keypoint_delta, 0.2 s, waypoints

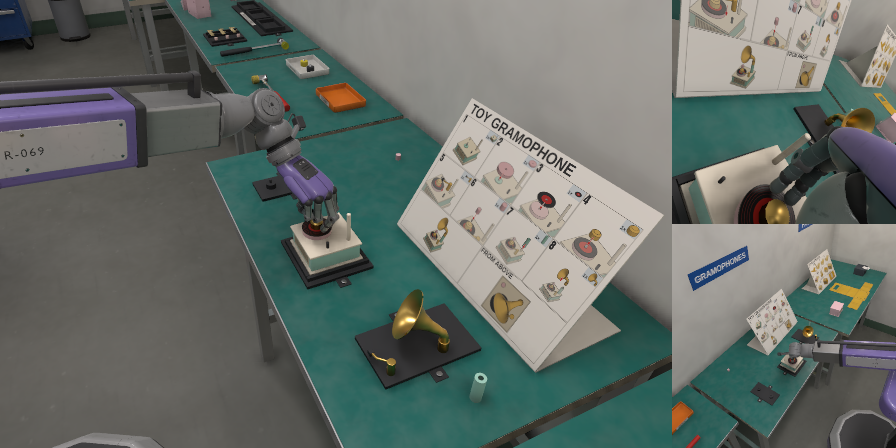R -40 606 782, -1 100 -1, 81 1 -58, 28, tips 14 26 121, 24 69 123, 6 69 123, -8 31 77, -18 32 69. Base. Camera 692, 0 62 79, 100 1 0

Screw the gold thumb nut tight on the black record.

R498500499494500475512499526t500500500i500499500m500500500r500500500l500500501 B500500500
